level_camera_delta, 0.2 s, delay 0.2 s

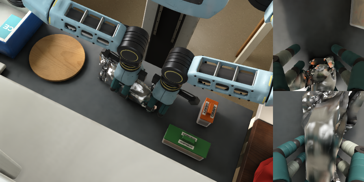R 55 813 413, 0 100 0, 53 0 85, 44, tips 19 -29 131, 19 31 131, -19 29 131, -19 -30 131. L 162 810 358, 0 100 0, -53 0 -85, 57, tips 18 31 131, 19 -41 131, -19 -36 131, -19 39 131. Base. Camera 834, 9 90 43, 99 -11 0

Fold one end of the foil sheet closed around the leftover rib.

R500500500500500500485t500506499i500488498m500491498r500511498 L500500500500500500486t500492500i500507500m500508500r500493500 B500500500
